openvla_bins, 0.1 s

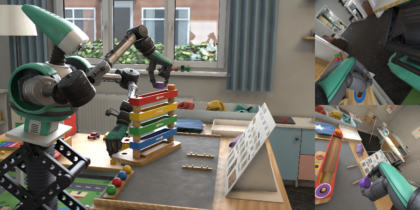R 10 -83 1473, -1 98 18, 90 -7 44, 16, tips 16 25 124, 15 67 126, 7 45 63, -10 43 56, -22 42 51. L -193 220 1648, 2 99 17, 50 -16 85, 0, tips 17 -36 124, 17 -55 125, 6 -44 75, -10 -41 66, -22 -40 60. Base. Camera 549, 1 -98 -19

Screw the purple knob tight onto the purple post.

128 128 128 128 128 128 1 128 128 128 128 128 128 128 128 128 128 128 128 128 128 128 129 129 126 128 127 128 0 128 128 128 128 127 129 128 128 128 128 128 128 128 128 128 128 128 128
